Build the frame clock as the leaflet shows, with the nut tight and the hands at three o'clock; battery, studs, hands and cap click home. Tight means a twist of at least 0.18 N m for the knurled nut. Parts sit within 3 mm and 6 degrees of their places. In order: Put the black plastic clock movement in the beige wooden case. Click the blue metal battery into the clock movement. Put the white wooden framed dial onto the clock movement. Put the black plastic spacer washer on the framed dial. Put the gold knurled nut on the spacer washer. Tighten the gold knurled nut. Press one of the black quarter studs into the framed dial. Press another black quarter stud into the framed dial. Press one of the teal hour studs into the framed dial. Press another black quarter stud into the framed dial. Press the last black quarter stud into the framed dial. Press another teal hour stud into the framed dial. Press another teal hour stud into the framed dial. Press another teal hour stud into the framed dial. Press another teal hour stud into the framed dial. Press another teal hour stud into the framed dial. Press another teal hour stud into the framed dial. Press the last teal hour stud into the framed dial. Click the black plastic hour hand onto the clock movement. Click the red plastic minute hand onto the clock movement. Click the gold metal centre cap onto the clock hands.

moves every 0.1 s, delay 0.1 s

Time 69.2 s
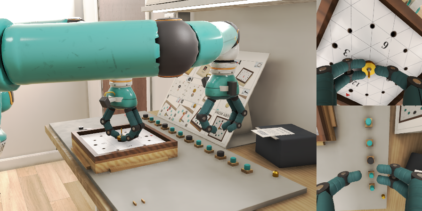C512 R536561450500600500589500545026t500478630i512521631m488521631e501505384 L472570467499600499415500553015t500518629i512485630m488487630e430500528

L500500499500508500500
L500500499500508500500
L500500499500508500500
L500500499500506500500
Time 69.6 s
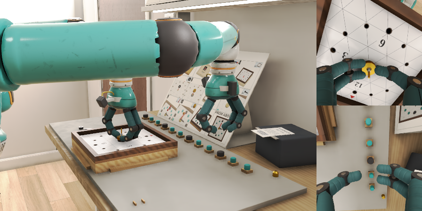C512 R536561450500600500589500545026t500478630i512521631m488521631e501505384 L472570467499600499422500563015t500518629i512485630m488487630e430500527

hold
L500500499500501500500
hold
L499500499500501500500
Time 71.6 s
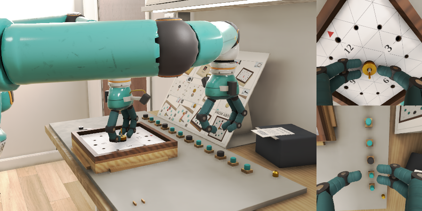C512 R536561450500600500589500545026t500478630i512521631m488521631e501505384 L472570467502600500464500407028t500523629i512478631m488478630e430496527

L500500500501441500500
L500500500501441501500e502494496
L500500500501441501500
L500500500500441500500
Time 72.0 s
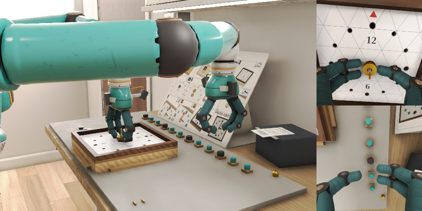C512 R536561450500600500589500545026t500478630i512521631m488521631e501505384 L472570467501600501558500419028t500523629i512478631m488478630e430495526

L500500500501440500500
L500500500501440500500e501494497
L500500499501441500500
L500500500500441500500
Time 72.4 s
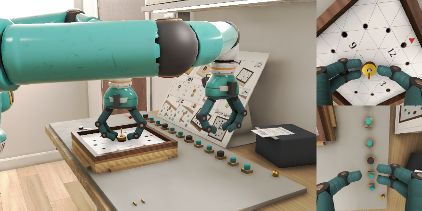C512 R536561450500600500589500545026t500478630i512521631m488521631e501505384 L472570467500600502600500494028t500523629i512478631m488478630e431493525

L500500500500441500500
L500500500500441500500e500494498
L499500499501442501500
L499500500501446501500
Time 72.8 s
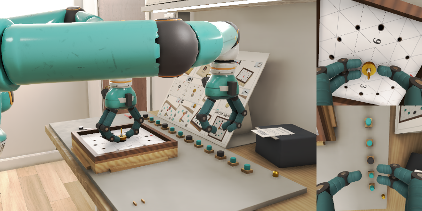C512 R536561450500600500589500545026t500478630i512521631m488521631e501505384 L472570467499600501569500573028t500523629i512478631m488478630e431491524

L500500500500453500500
L500500500500464500500
L500500500500475500500
L500500500500487500500
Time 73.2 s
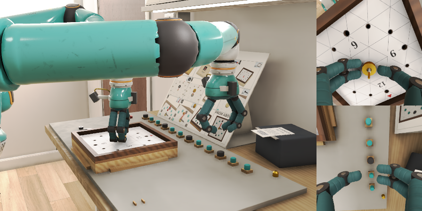C512 R536561450500600500589500545026t500478630i512521631m488521631e501505384 L472570467498600500506500600028t500523629i512478631m488478630e431490524

hold
hold
Lt500496500i500504500m500504500
Lt500495500i500505500m500505500
Li500505500
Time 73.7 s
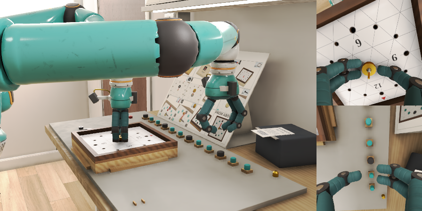C512 R536561450500600500589500545026t500478630i512521631m488521631e501505384 L472570467498600500495500600027t500522629i512479631m488479630e431489524

Lt500497500i500505500m500505500
Lt500502500i500505500m500505500
Li500505500m500499500
Lt500500499i500501499m500501499
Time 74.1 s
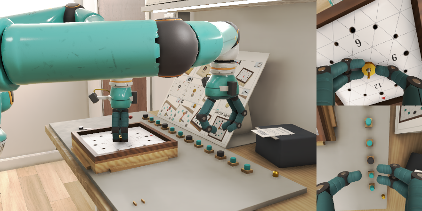C512 R536561450500600500589500545026t500478630i512521631m488521631e501505384 L472570467498600500495500600018t500519630i512484631m488483631e431489524

Lt500495498i500501499m500502499
L500501500500502500500t500493497i500502498m500505498
L501500499500509500500t500496499i500501499m500502499
L500500499500518500500t500497499i500502499m500503499e501498498
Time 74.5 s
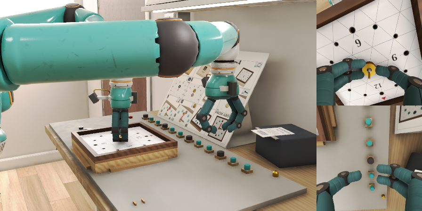C512 R536561450500600500589500545026t500478630i512521631m488521631e501505384 L472571467498600500496500600017t500519629i512486630m488484630e431489524

L500500500500531500500t500496499
L500500500500542500500t500496498i500503498
L500500500499551500500t500494498i500504499m500505499
L500500500499556500500m500505498
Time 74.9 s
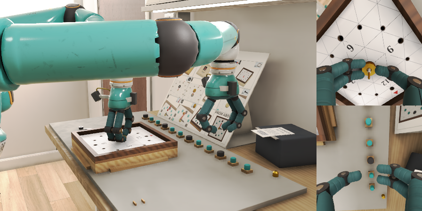C512 R536561450500600500589500545026t500478630i512521631m488521631e501505384 L472570467498600501530500595017t500519629i512485630m488484630e431490524

L500500500500559499500i500504499
L500500500500559499500t500494497i500505497m500506497e500503501
L500500500499559500500t500493497i500506497
L500500500499559500500
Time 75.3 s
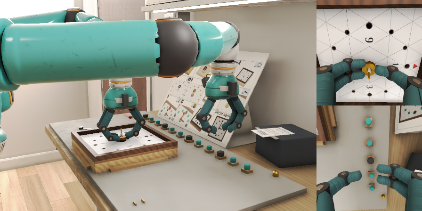C512 R536561450500600500589500545026t500478630i512521631m488521631e501505384 L472570467500600502595500532016t500518629i512486631m488485630e431493525

L500500500500560500500m500506497e499502502
L500500500500560500500
L500500500499559500500
L500501500499559500500
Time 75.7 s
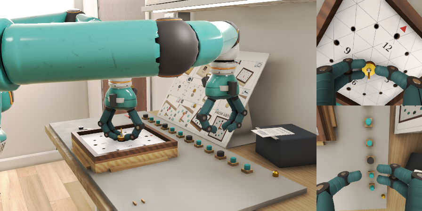C512 R536561450500600500589500545026t500478630i512521631m488521631e501505384 L472571467500600502585501447015t500518629i512486630m488485630e431494525

L500500500499559499500e499503502
L500500500499559499500
L500500500500559500500
L500500500500559500500e500501500
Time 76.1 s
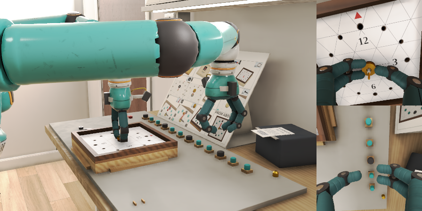C512 R536561450500600500589500545026t500478630i512521631m488521631e501505384 L473571467502600500514500401015t500518629i512486630m488485630e430496527

L500500500499560500500
L500500500499560500500
L500500500499559499500
L500500500499556499500
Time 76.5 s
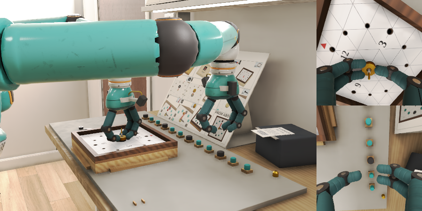C512 R536561450500600500589500545026t500478630i512521631m488521631e501505384 L472571467501600499440500420015t500518629i512486630m488485630e430498527

L500500500500543500500e500499500
L501500500500529500500
L501500500500521500500t500494497i500504498
L500500500500519500500t500495498i500503499m500504498
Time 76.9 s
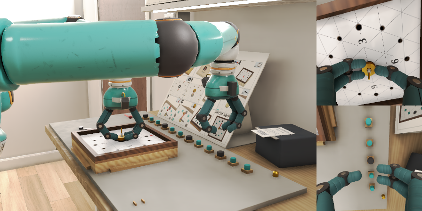C512 R536561450500600500589500545026t500478630i512521631m488521631e501505384 L472571467500600499402500483015t500518629i512486630m488485630e430498527

L500500500500519500500
L500500500500520500500
L500500500500519500500
L500500499500518500500
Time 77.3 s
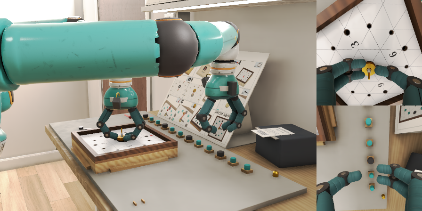C512 R536561450500600500589500545026t500478630i512521631m488521631e501505384 L472571467500600499401500512016t500518629i512486631m488485630e430499527

L500500499500517500500
L500501500499517500500
L500501500499517500500
L500500500500516500500
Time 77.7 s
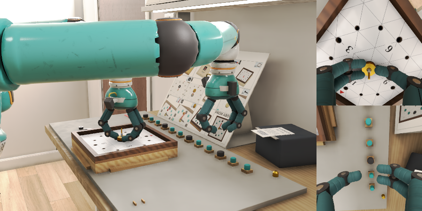C512 R536561450500600500589500545026t500478630i512521631m488521631e501505384 L472571467500600499406500534016t500518629i512486631m488485630e430500528

L500500500500513500500i500504498m500505498
L501500500500510500500
L500500500500509500500
L500500499500509500500t500495497
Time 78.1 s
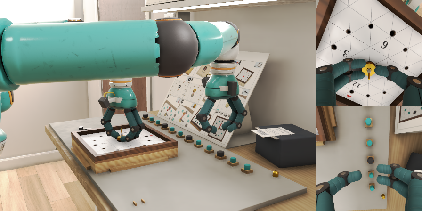C512 R536561450500600500589500545026t500478630i512521631m488521631e501505384 L472571467499600499417500555016t500518630i512486630m488485630e430501528

L500500499500509500500e501496498
L500500499500508500500
L500500500500505500500
L500500500500503500500
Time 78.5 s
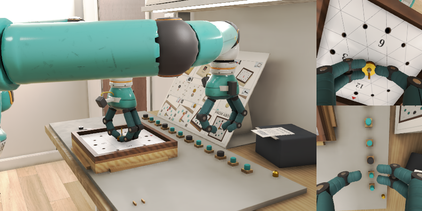C512 R536561450500600500589500545026t500478630i512521631m488521631e501505384 L472571467499600499425500566016t500518629i512486630m488485630e430500527

hold
L500500500500501500500
hold
Lt500496498i500502499m500503498
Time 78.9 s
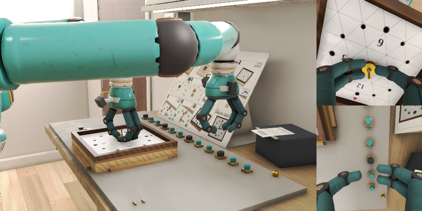C512 R536561450500600500589500545026t500478630i512521631m488521631e501505384 L472571467499600499426500568016t500518629i512486630m488485630e430500527

Lt500499500i500501500m500501500
L500500500500496500500t500501500i500499500m500499500
L500500500500487500500t500502500i500498500m500498500
L500500500500477500500t500503500i500496500m500497500
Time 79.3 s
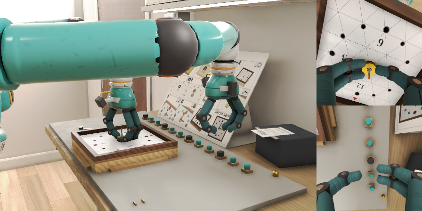C512 R536561450500600500589500545026t500478630i512521631m488521631e501505384 L472571467499600499425500566017t500519630i512486631m488485630e430500527

L500501500501463500500t500504500i500495500m500496500
L500501500501452500500t500504500
L500500500500446500500t500502500i500497500m500497500
L500499500500443500500t500500499i500497500e500494499
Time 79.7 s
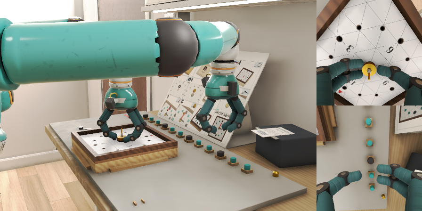C512 R536561450500600500589500545026t500478630i512521631m488521631e501505384 L472571467500600499405500530024t500523630i512482631m488481630e430500527

L500500500500441501500t500499500i500498500
L501500500501441500500m500499500
L500500501501441500500
L500500500500441500500
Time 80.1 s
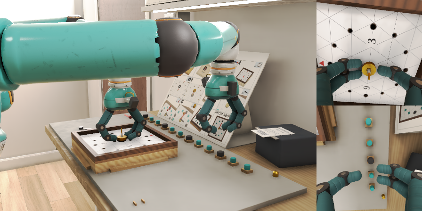C512 R536561450500600500589500545026t500478630i512521631m488521631e501505384 L473571467501600499420500440027t500523629i512479631m488479631e430498527

L500500500500440500500e500494499
L500500500501440501500
L500499500501441500500
L500500500500441500500
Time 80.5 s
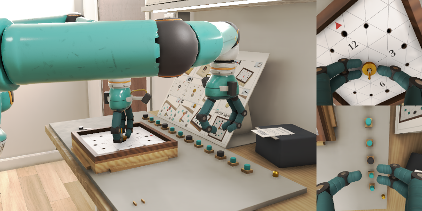C512 R536561450500600500589500545026t500478630i512521631m488521631e501505384 L473571467501600500496500400027t500523629i512479631m488479631e430496526

L500500500500441500500e500495499
L500501500501441500500
L500500499501441500500
L499500500500441501500
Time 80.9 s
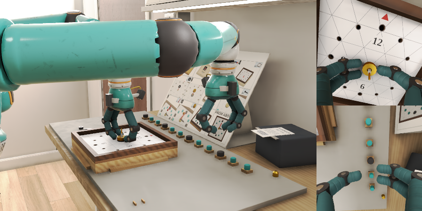C512 R536561450500600500589500545026t500478630i512521631m488521631e501505384 L473571467501600501567500426027t500523629i512479631m488479631e431495526

L500500500500441501500e501494497
L500500500501441500500
L500499499501445500500
L500500500500451500500
